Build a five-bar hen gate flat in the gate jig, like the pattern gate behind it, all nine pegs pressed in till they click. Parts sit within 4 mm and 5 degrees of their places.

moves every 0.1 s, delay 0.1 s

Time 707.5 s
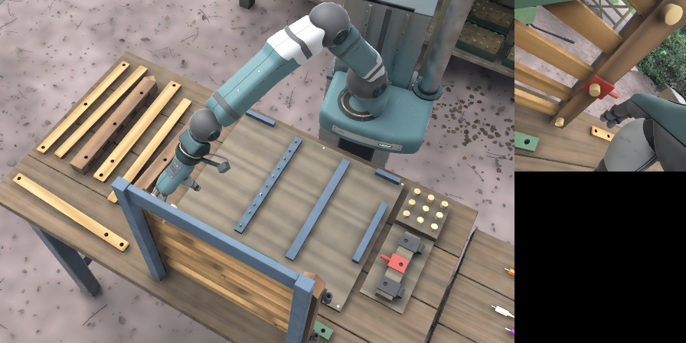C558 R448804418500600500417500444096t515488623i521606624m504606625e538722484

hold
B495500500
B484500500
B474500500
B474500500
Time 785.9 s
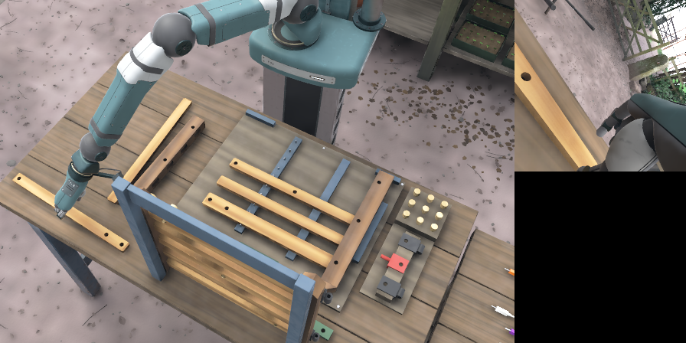C558 R369837431471594519445500416030t516515624i515578625m506544574e451727481

R500516500t499497500i499503500m500500501
R500511500499500501500
R501507500i499509501
Rt500496501
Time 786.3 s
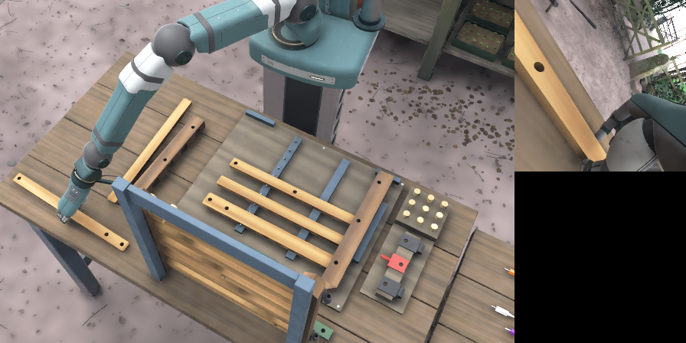C558 R368845431470594519445500416021t515522624i515572625m506544574e451734480

hold
hold
Rt501507500i500495500
Rt501513500i500488500
Rt501513500
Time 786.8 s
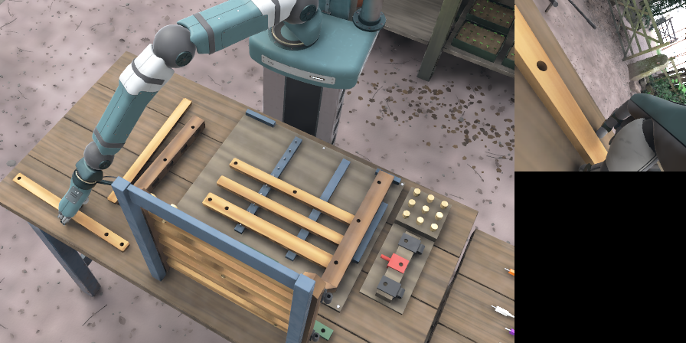C558 R368846431470594519445499416026t514518624i515576625m506544575e451734480

Rt500504500i500494500
Rt501506498i501495498m500500499
Rt502515495i503486495m500500497
Rt503523492i504479492
Rm500500497
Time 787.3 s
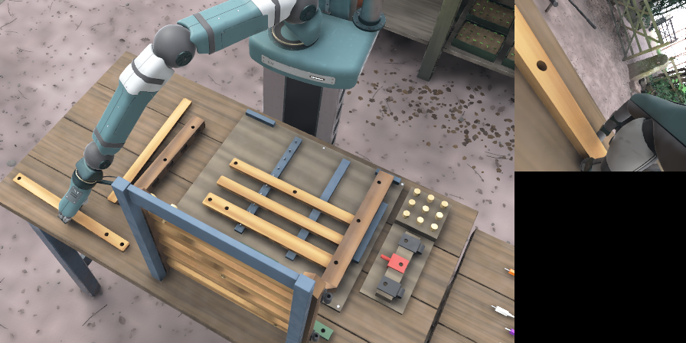C558 R368846431470594519445499416014t514526624i515567625m506544574e451734480

Rt502516495i501486496m500500497
Rt501509498i500492498m500500497
Rm500500497
Rm500500497
Rm500500497
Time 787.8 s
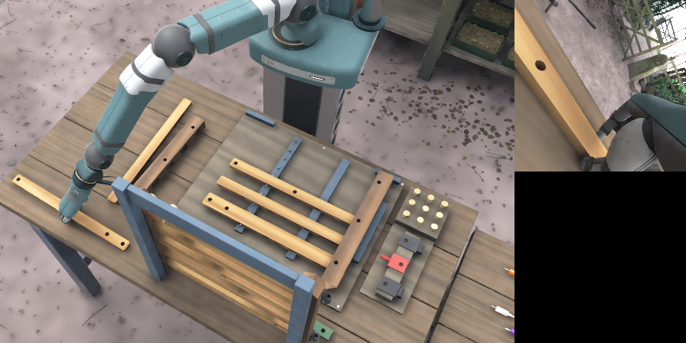C558 R368846431470594519445499416013t515527624i516567625m506544568e451734480

R500498500
R501487500m500500497
R505475501501499500500
R521472506504495499500t502511498i501490498m500501498
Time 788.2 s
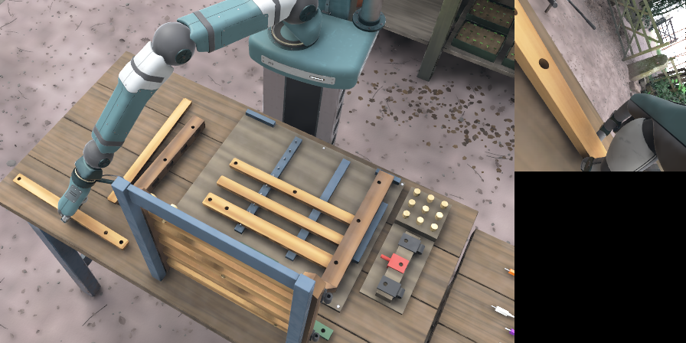C558 R369842431470594519445499416013t515527624i516567625m506544565e451732480

R539475510508491499500m500501498
R549481513509488500500t501513497i501488497
R554487515510486499500t501515496i502485496
R556491516511486499500t501517495i502482495
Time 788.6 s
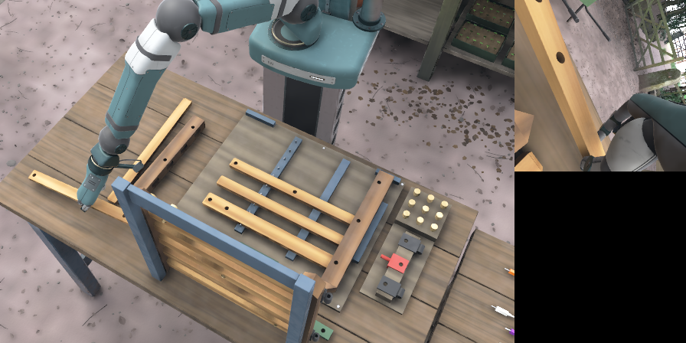C558 R386833436467591524458509410013t516528624i515568625m506545563e456713480

R555491516510486499500t501520494i503480494
R554491516509486498500t501522493i503479493
R551491516509487498500
R541493514507490498500
